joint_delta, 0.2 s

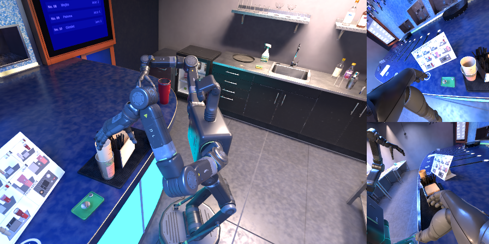R joints 5 124 -7 91 2 84 156, 314 -327 299, -46 61 -64, 81 58 -2, 81, tips 15 -1 125, 21 95 125, 3 95 126, -13 95 122, -28 95 107. L joints 123 44 -62 83 84 -115 37, 435 283 412, -1 -1 -100, -100 0 1, 96, tips 15 12 123, 21 -106 124, 4 -106 125, -13 -107 122, -28 -104 102. Torso joints 397. Base. Camera 324 894 948, -17 -79 -59, -99 15 7

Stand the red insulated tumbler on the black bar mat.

R514496489501497504500499t500500500i500500500m500500500r500500500l500502500 L505497502507503495508500 B481464447
